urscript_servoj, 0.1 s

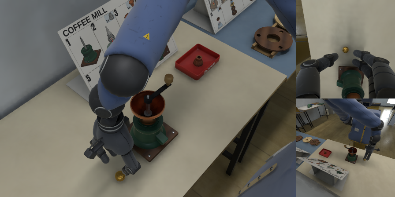R joints 130 0 -106 122 -55 26 -147, 459 191 98, 0 -1 -100, 100 3 0, 42, tips 0 -33 177, 15 32 178, -15 31 178. Torso joints 494. Camera 103 434 873, 45 -46 -77, -71 -70 0
servoj([2.2705, -0.0064, -1.8434, 2.1318, -0.9612, 0.4512, -2.5654])
rq_move(184)
set_thumb([0.000, -0.033, 0.177])
set_index([0.015, 0.032, 0.178])
set_middle([-0.015, 0.031, 0.178])
set_torso([0.494])

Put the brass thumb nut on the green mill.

servoj([2.2346, -0.0212, -1.8672, 2.1428, -0.9536, 0.3951, -2.5574])
